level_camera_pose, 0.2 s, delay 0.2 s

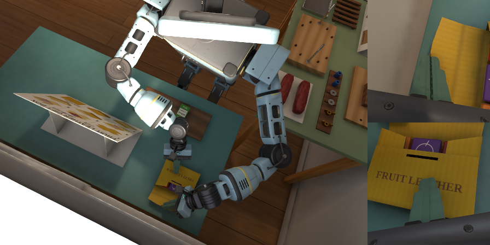R 59 1020 188, 0 77 -64, -100 2 2, 0. L 21 1011 43, -72 68 -13, 32 49 81, 1. Base. Camera 1069, 8 93 37, 100 -9 0
R515755297500577436400502502000 L505753261428568487532549581001 B500500500

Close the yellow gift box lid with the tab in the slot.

R514758297499578437400501503000 L506753258429570491528541587012
